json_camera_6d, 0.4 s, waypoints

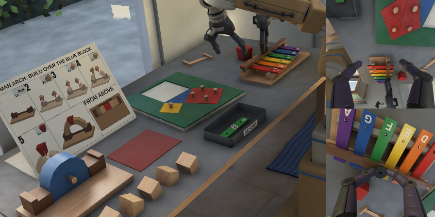R 407 -242 1807, 13 88 46, -35 47 -81, 21, tips 0 -19 145, 0 18 145. L 233 -194 1556, 36 69 63, -74 -20 64, 89, tips 0 53 146, 0 -53 147. Base. Camera 749, -13 -88 -46
{"right": {"position": [0.407, -0.242, 1.807], "rotation": [0.928, 0.056, -0.369, -0.350, 0.473, -0.809], "gripper": 0.021, "thumb": [0.000, -0.019, 0.145], "index": [0.000, 0.018, 0.145]}, "left": {"position": [0.233, -0.194, 1.556], "rotation": [-0.568, 0.696, -0.440, -0.741, -0.201, 0.641], "gripper": 0.089, "thumb": [0.000, 0.053, 0.146], "index": [0.000, -0.053, 0.147]}, "base": [0.000, 0.000, 0.000]}

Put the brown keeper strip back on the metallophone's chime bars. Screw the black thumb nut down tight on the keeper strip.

{"right": {"position": [0.408, -0.243, 1.808], "rotation": [0.375, 0.385, -0.843, -0.918, 0.282, -0.280], "gripper": 0.006, "thumb": [0.000, 0.004, 0.135], "index": [0.000, -0.016, 0.127]}, "left": {"position": [0.233, -0.194, 1.556], "rotation": [-0.568, 0.696, -0.439, -0.741, -0.201, 0.640], "gripper": 0.090, "thumb": [0.000, 0.053, 0.146], "index": [0.000, -0.053, 0.147]}, "base": [0.000, 0.000, 0.000]}
